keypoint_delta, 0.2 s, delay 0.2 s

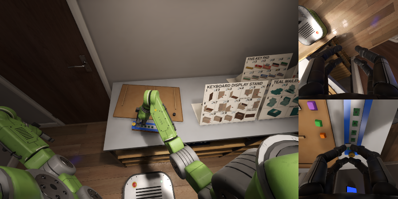R -59 679 355, -29 96 3, -5 1 -100, 7, tips 18 -11 147, 18 12 147, -18 6 146, -18 -6 146. L -562 628 203, 0 100 0, -89 0 45, 31, tips 18 23 147, 18 -23 147, -18 -24 146, -18 23 146. Base. Head -6 52. Camera 767, 0 79 61, 100 0 0

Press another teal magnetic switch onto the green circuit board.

R495508487499501490499500504t500504499i500494498m500497499r500503499 L500500501496501501504501497t501500500i500500500m500500500r500500500 B500500500 E500500
